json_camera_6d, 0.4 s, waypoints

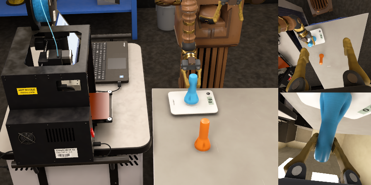R 248 -38 1974, 5 89 -46, 100 -4 3, 32. L 390 -325 1883, 2 79 62, 100 -4 3, 100. Camera 1260, -1 -79 -61
{"right": {"position": [0.248, -0.038, 1.974], "rotation": [-0.014, 0.457, 0.889, 0.999, -0.037, 0.035], "gripper": 0.032}, "left": {"position": [0.390, -0.325, 1.883], "rotation": [-0.052, -0.615, 0.787, 0.999, -0.045, 0.031], "gripper": 0.100}}

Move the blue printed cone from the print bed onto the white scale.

{"right": {"position": [0.247, -0.030, 1.980], "rotation": [-0.014, 0.457, 0.890, 0.999, -0.037, 0.035], "gripper": 0.028}, "left": {"position": [0.390, -0.326, 1.883], "rotation": [-0.052, -0.614, 0.788, 0.999, -0.044, 0.032], "gripper": 0.100}}
